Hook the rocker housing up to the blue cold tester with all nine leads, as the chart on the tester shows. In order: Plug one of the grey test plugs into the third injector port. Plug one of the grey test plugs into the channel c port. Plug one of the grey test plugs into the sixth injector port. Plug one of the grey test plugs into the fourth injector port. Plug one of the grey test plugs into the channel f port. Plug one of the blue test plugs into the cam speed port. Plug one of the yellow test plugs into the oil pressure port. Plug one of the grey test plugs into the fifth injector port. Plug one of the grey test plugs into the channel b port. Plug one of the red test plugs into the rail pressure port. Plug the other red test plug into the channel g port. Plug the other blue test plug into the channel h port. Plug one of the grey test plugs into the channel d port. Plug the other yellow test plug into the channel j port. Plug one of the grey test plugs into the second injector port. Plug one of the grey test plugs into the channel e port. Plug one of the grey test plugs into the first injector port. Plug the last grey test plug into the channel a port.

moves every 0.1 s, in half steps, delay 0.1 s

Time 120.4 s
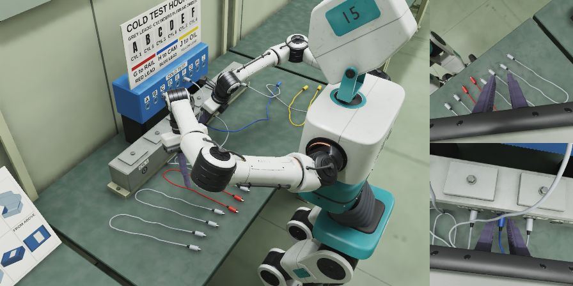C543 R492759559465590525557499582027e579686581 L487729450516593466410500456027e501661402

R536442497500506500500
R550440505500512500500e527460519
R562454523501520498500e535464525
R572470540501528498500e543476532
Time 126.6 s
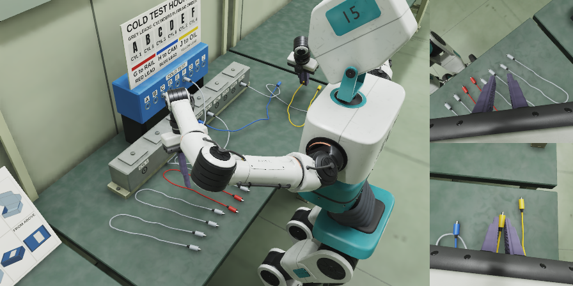C543 R609763639526590534580499440014e664689600 L487729450516593466410500456027e501660402

R444462447500466500500
R442466446498466499500e478484506
R442466446498466499500e473480508
R442464446500466500500
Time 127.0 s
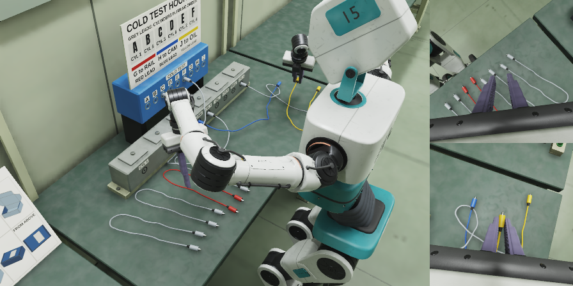C543 R597753628517590540593499463014e661687601 L487729450516593466410500456027e501661402

R443464444500464500500
R443466444500464500500
R442470446498466499500
R441478448498466499500
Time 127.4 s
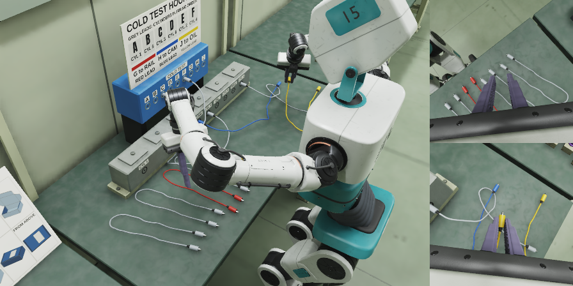C543 R584745616505590544599499490014e654683603 L487729450516593466410500456027e501660402

R443490449500464500500e462482504
R442500451499464502500e462484502
R441506453497466501500
R441508454497466501500
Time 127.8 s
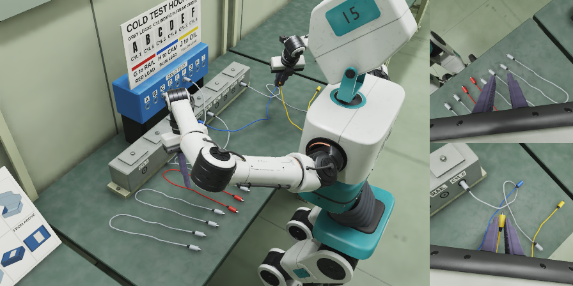C543 R570743603493590543598499520014e642679604 L487729450516593466410500456027e501661402

R441510454500464500500
R442510451500464500500
R440510450499466502500
R440510452499466502500e456494497
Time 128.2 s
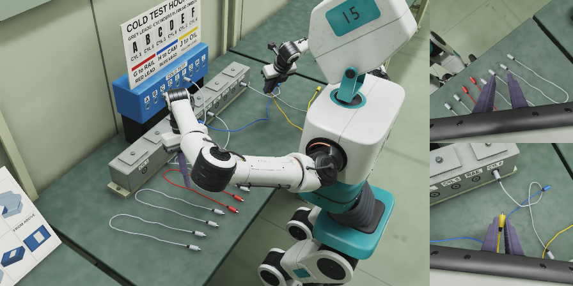C543 R558745594483590540591498542014e635679605 L487729450516593466410500456027e501661402

R441510453500464500500e457492495
R441512453500464500500e457498495
R432520460499466502500e453506494
R423526471499470502500e448510490
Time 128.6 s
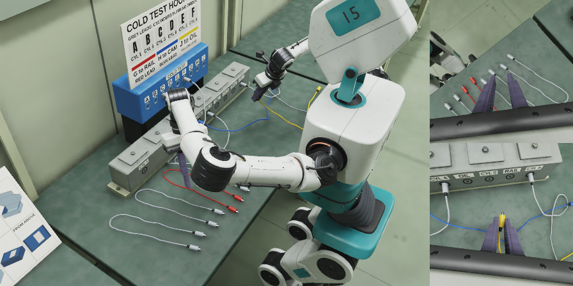C543 R545747584473590534576498565014e624678604 L487729450516593466410500456027e501660402

R422534484500474500500e450516491
R422538495499478502500e453520489
R423536510499482502500e457518489
R425534519499488502500e458520485
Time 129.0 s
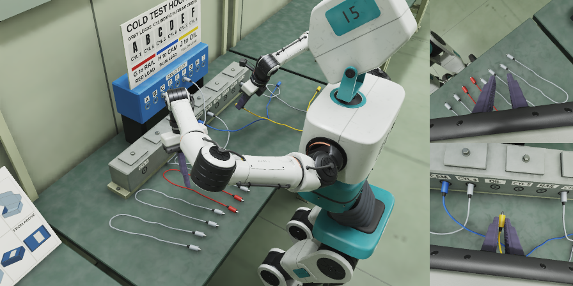C543 R527754579467590527561499579014e612681601 L487729450516593466410500456027e501660402

R442524522499494502500e468516489
R461510521
R481502514 L500500500500498500500
hold
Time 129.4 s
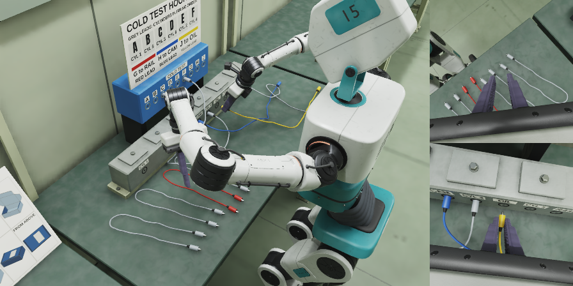C543 R514760584465590525557499582014e604684599 L487729450516593466410500456027e501660402

L500500500
hold
hold
hold
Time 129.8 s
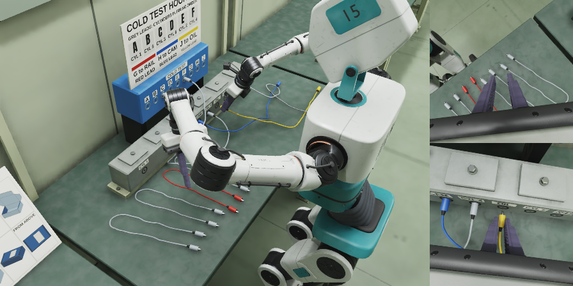C543 R514760584465590525557499582014e605685599 L487729450517593467410500455027e501660402

R495498502
R489498506
R489500506
R491500505502500501500
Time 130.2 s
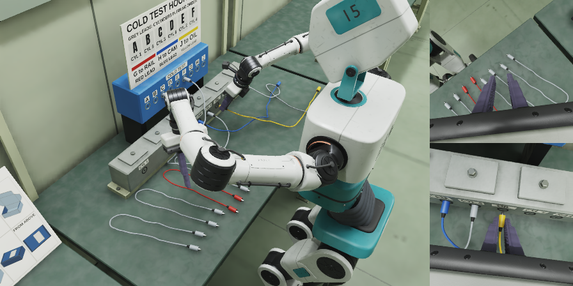C543 R512760585465590525557499582014e604684599 L487729450517593467410500456027e501660402

R492498503
R494500504
R494500504
R493498506
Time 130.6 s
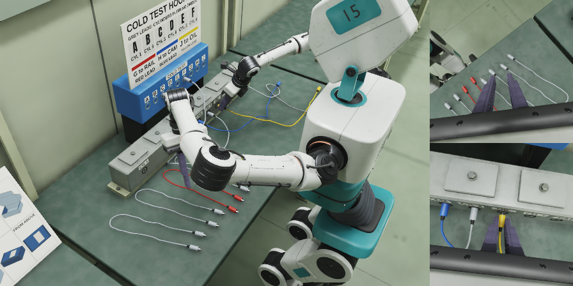C543 R511760585465590525557499582014e603685598 L487729450517593467410500456027e501660402

R491498505
R491498505
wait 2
R491500507
R488500508
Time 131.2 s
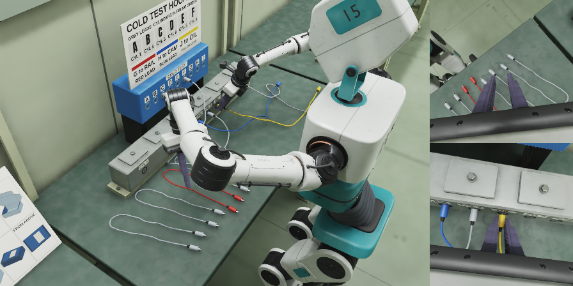C543 R511760586466590525557499582014e602685598 L487729450517593467410500456027e501660402

R486500507
R485500509
hold
R489498506
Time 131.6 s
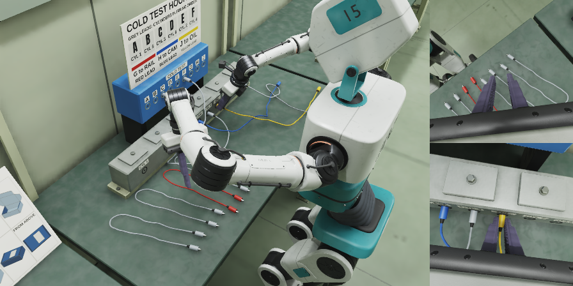C543 R510760586466590525557498582014e602685597 L487729450517593467410500456027e501660402

hold
hold
R494498504
R497498501
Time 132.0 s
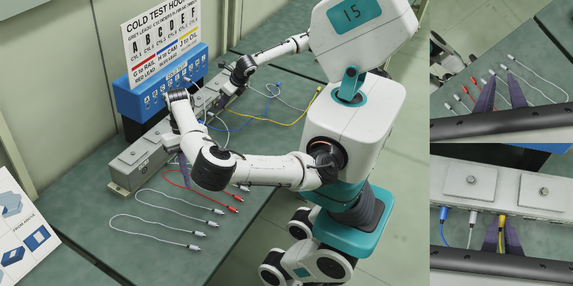C543 R510760587466591525557498582014e601685597 L487729450517593467410500456027e501660402

R501498498
R504498495
hold
hold
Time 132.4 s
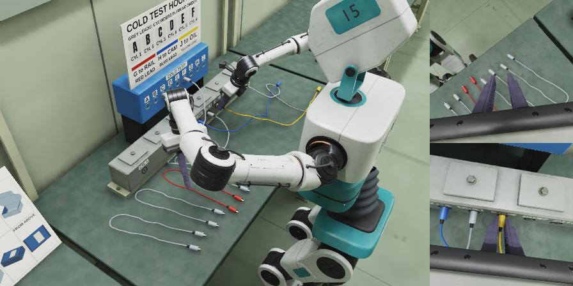C543 R510760587464590526557499582014e602685598 L487729450517593466410500455027e501660402

R504498495498500499514
hold
hold
hold
R500502500
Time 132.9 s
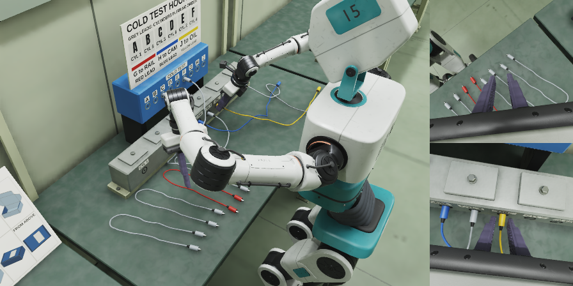C543 R510759586464590526557499582028e602685598 L487729450517593467410500456027e501660402

hold
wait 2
R509478493
R519456486500498500500
R528440474500490500500e525466508
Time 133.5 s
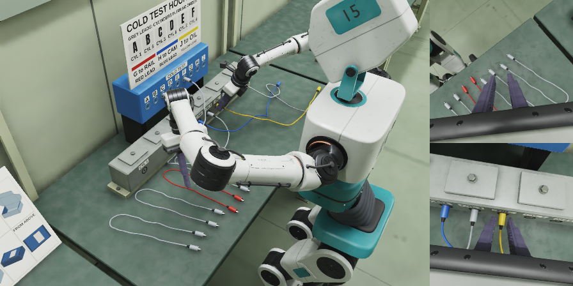C543 R511758585465590525557499582028e603684598 L487729450517593466410500456027e501660402

R531440465501480498500
R525456465501470498500
R518478466499466497500 L500500500
R513488467499464497500
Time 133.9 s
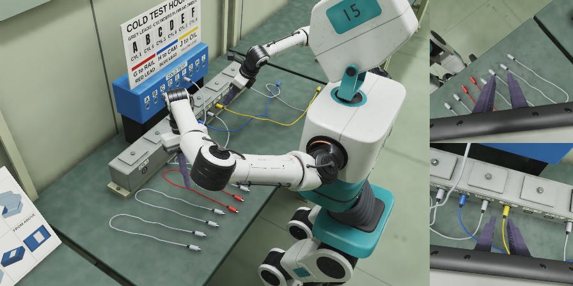C543 R517746579461590521544498590028e609678600 L487729450517593467410500456027e501660402

R514490465499462497500
R516490466499462497500
R516490466499464497500
R516490466501464498500
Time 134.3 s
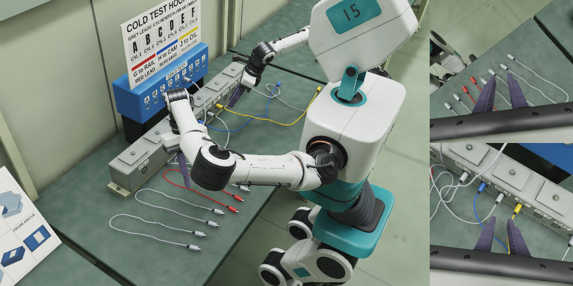C543 R520743571459591509517498599028e614678602 L487729450517593467410500456027e501660402

R517490464501462498500e514494503
R518490466499464497500
R518490466499464497500
R518490466499464497500
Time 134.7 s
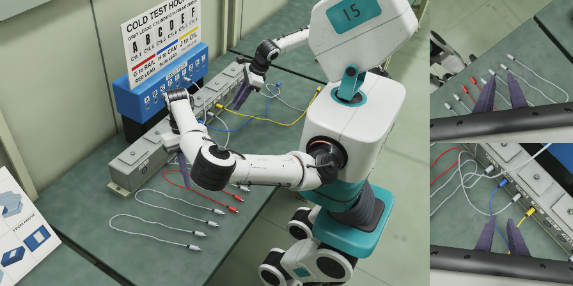C543 R524741563459591497489498599028e616678602 L487729450517593467410500456027e501660402

R519490464499464497500
R515492463499462497500
R512496464501462498500
R507500466500464500500
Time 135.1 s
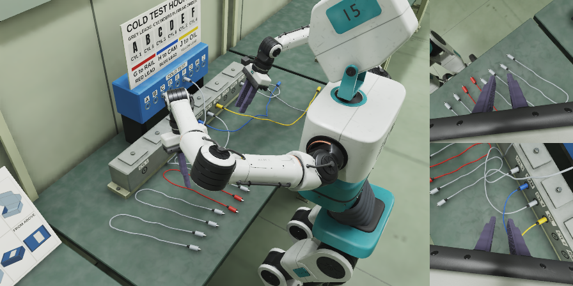C543 R528739555463592486461499592028e617678603 L487729450517593467410500456027e501660402

R505504467500464500500
R505506467500464500500e484502496
R505506465498462499500
R505506465498462499500
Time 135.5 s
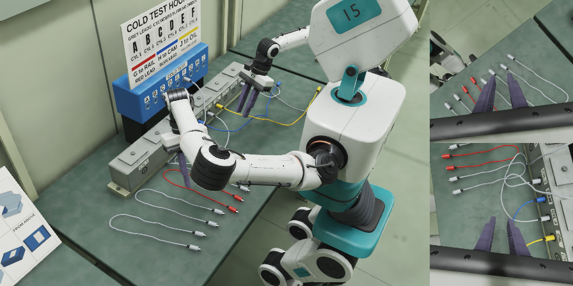C543 R529739548469592476437499578028e614680602 L487729450517593467410500456027e501660402

R505508465500464500500
R506508464500464500500
R504508463500464500500
R503508467500464500500
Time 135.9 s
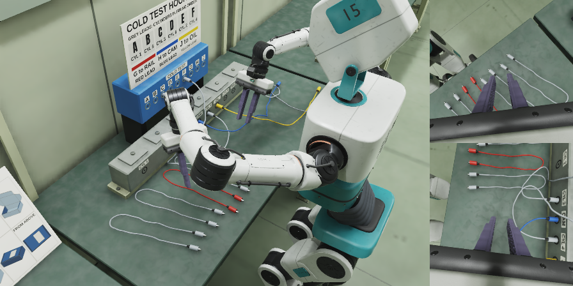C543 R530741538478592467416499554028e607682600 L487729450517593467410500456027e501659402

R505508467500464500500
R505508467500464500500e469504485
R505508467500462500500e469502485
R504506469499462502500
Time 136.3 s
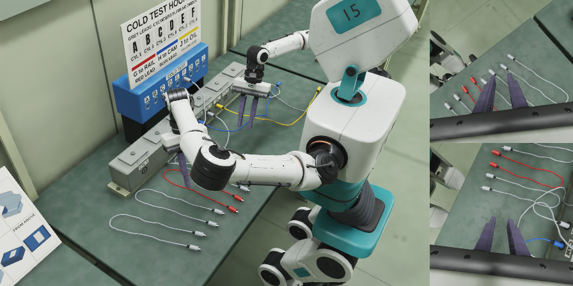C543 R531743532487592463405499532028e602684598 L487729450517593467410500456027e501660402

R505508467499464502500
R506512468500464500500
R506508470500464500500
R506508470500464500500
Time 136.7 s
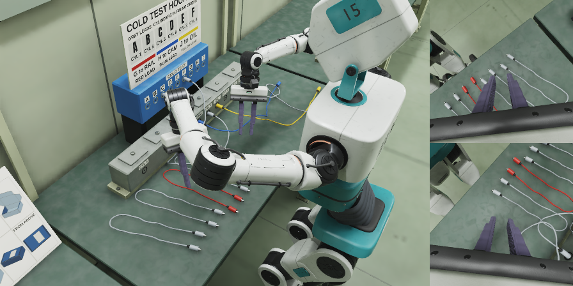C543 R532745525498592461400499503028e595686594 L487729450517593466410500456027e501659402

R504510469500464500500
R501510470500464500500
R499512471500464500505e461502469 Le502500501
R497516471500464500500e459504464
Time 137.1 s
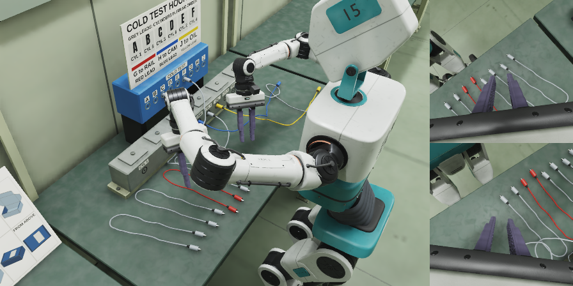C543 R533747518509592462403499475028e587688588 L487729450517593466410500456027e501659402

R494516472498462499500e461510463
R493518474498462499500e462512461
R495520474500464500500e464512460
R495520474500464500500e465510458
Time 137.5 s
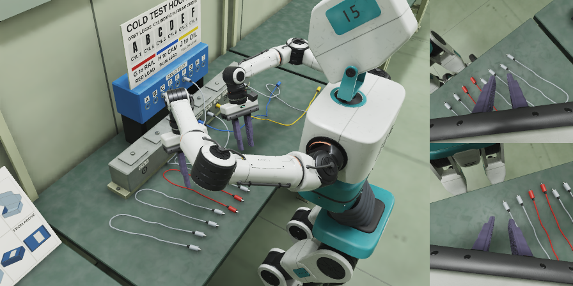C543 R532750512520591465414499448033e578690580 L487729450517593467410500456027e501660402

R493520474498464499500e468510457
R493522474498464499503e466512452
R493520474500464500500e470510451
R495520474500464500500e471506449
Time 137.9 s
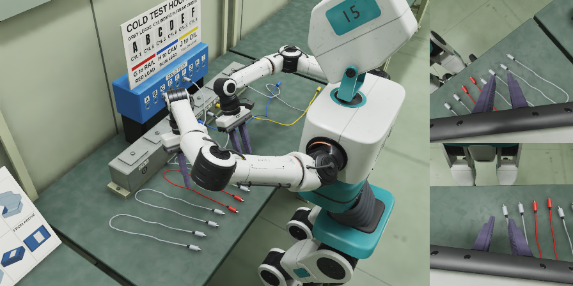C543 R531755506530591471432499426033e571692570 L487729450517593466410500456027e501660402

R495520474498466499500
R495516481500474500496
R496508488500482500500
R500504496
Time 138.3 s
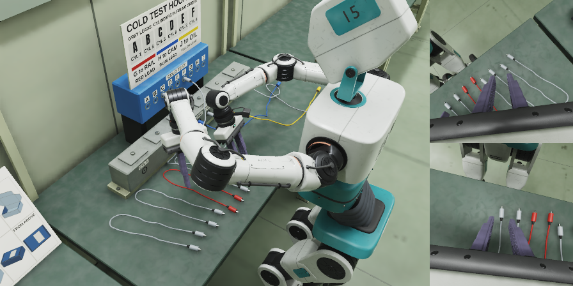C543 R530759501537590479452499412036e565694559 L487729450517593467410500456027e501660402

R498502499499498502506
hold
R500500500
hold
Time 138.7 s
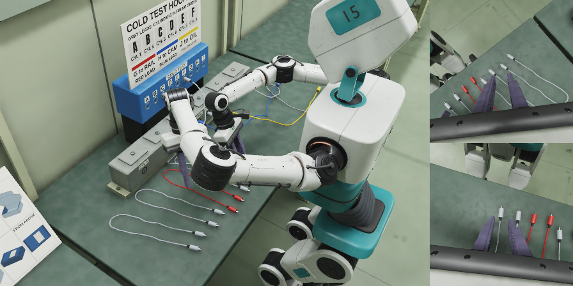C543 R530759500538591480456499410032e565694558 L487729450517593467410500456027e501660402

hold
R505512498500500500491
R513526494500498500500
R518538492
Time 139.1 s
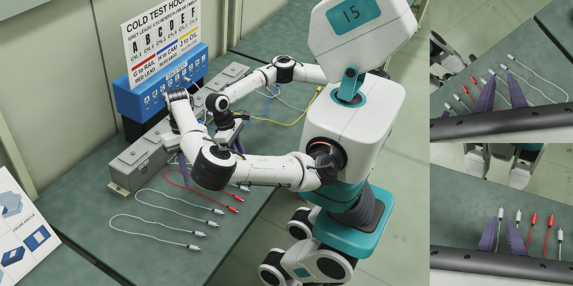C543 R531762499538591481457499410023e565696559 L487729450517593467410500456027e501660402

R519544490500498500500
R519548490
R519546490500498500500
R515536495e503514499
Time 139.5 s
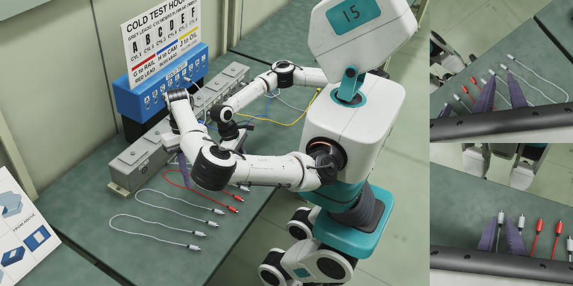C543 R535771498538591481458499409023e566700559 L487729450517593467410500456027e501660402

R510524497e502506501
R503512499
hold
hold
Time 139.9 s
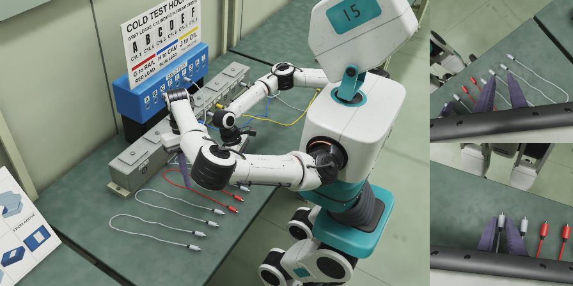C543 R537775497538591481458499409023e566702559 L487729450517593466410500456027e501659402

hold
R501502498500500500478
hold
hold
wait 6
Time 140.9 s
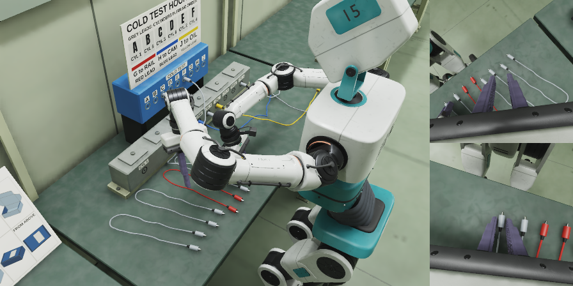C543 R537775497538591482458499409014e566702559 L487729450517593467410500456027e501659402

hold
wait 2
R505480504500504500500
R508456512500512500500
R518444529499522502500
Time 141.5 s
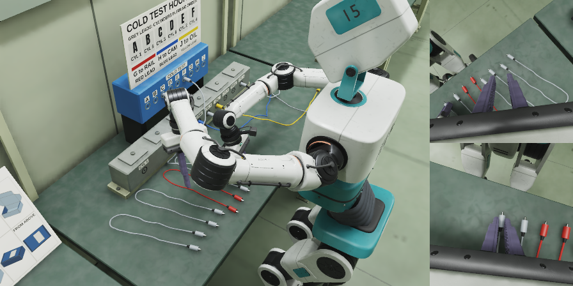C543 R537774497538591481457499410014e566702560 L487729450517593467410500456027e501659402

R531448541500530500500
R536464549501534498500e550478579
R540482551499536497500e556486574
R540488551499536497500
